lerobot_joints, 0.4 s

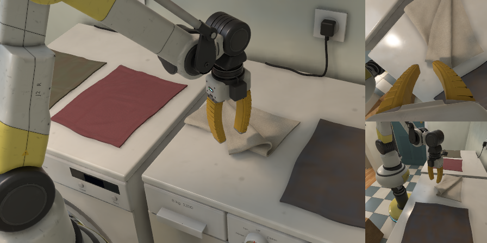R joints 23 23 136 1 90 -83, 479 -188 63, 1 1 -100, 86 -50 0, 36. Torso joints 82. Camera -336 -608 830, 65 44 -62, 50 -86 -8
{"j1.pos": 23.0, "j2.pos": 23.2, "j3.pos": 136.4, "j4.pos": 0.6, "j5.pos": 89.8, "j6.pos": -82.8, "grip.pos": 33, "t1.pos": 81.8}

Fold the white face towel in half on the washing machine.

{"j1.pos": 23.4, "j2.pos": 23.1, "j3.pos": 136.8, "j4.pos": -0.1, "j5.pos": 90.0, "j6.pos": -82.3, "grip.pos": 32, "t1.pos": 81.8}
